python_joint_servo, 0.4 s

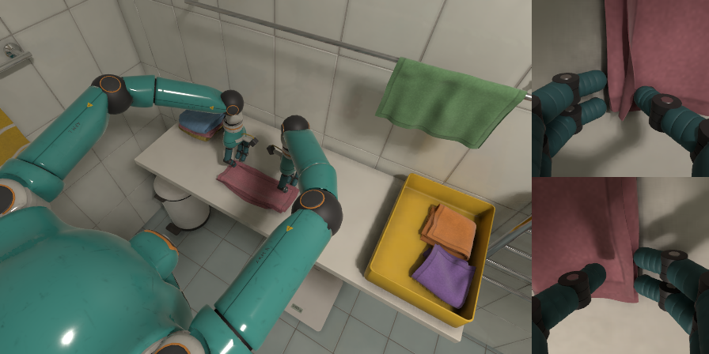R joints 103 29 -92 55 -74 78 -139, 584 -63 889, -5 1 -100, 100 6 -5, 20, tips 0 -19 145, 12 18 147, -12 18 146. L joints 107 41 -103 68 -68 71 -134, 571 138 890, -5 0 -100, -100 -6 5, 20, tips 0 19 146, 12 -18 147, -12 -18 147. Torso joints 464. Base. Camera 94 -349 1667, 48 37 -79, 58 -81 -2
right.servo_j([1.799, 0.511, -1.610, 0.956, -1.291, 1.365, -2.424])
right.gripper.move(0.020)
right.move_thumb(0.000, -0.019, 0.145)
right.move_index(0.012, 0.018, 0.147)
right.move_middle(-0.012, 0.018, 0.146)
left.servo_j([1.866, 0.720, -1.801, 1.185, -1.182, 1.241, -2.336])
left.gripper.move(0.020)
left.move_thumb(0.000, 0.019, 0.146)
left.move_index(0.012, -0.018, 0.147)
left.move_middle(-0.012, -0.018, 0.147)
torso.move(0.464)
base.move(0.000, 0.000, 0.000)

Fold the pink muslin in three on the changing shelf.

right.servo_j([1.803, 0.520, -1.617, 0.977, -1.328, 1.312, -2.405])
right.gripper.move(0.023)
right.move_thumb(0.000, -0.020, 0.145)
right.move_index(0.012, 0.019, 0.147)
right.move_middle(-0.012, 0.019, 0.146)
left.servo_j([1.873, 0.724, -1.809, 1.199, -1.227, 1.192, -2.311])
left.gripper.move(0.023)
left.move_thumb(0.000, 0.020, 0.146)
left.move_index(0.012, -0.020, 0.147)
left.move_middle(-0.012, -0.019, 0.147)
